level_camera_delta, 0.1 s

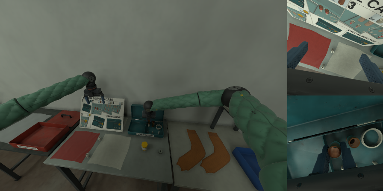R 50 638 656, 4 97 26, 99 -1 -13, 24. L -383 432 646, 0 100 0, 100 0 5, 110. Camera 718, 0 49 87, 100 0 0

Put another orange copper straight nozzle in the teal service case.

R500503498500500500476 L500500500500500500500
